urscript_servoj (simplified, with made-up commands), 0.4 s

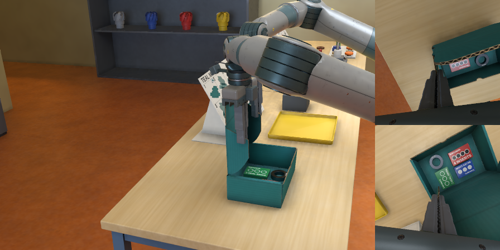R joints 114 21 -102 97 -66 85 110, 568 -47 993, -4 0 -100, 59 81 -3, 2. L joints 121 34 -111 105 115 -82 52, 563 162 993, -4 0 -100, -21 -98 1, 2. Torso joints 596. Base. Camera 282 1271 1511, 35 -86 -38, -93 -35 -5
right: servoj([1.9889, 0.3610, -1.7736, 1.7000, -1.1504, 1.4911, 1.9116])
right: rq_move(251)
left: servoj([2.1076, 0.5870, -1.9393, 1.8308, 2.0152, -1.4319, 0.9084])
left: rq_move(251)
set_torso([0.596])
set_base([0.000, 0.000, 0.0000])

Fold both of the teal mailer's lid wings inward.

right: servoj([2.0045, 0.3246, -1.8073, 1.6513, -1.1287, 1.4744, 2.1453])
right: rq_move(248)
left: servoj([2.1048, 0.5844, -1.9411, 1.8264, 2.0189, -1.4348, 0.9078])
left: rq_move(255)
set_base([0.000, 0.000, 0.0003])
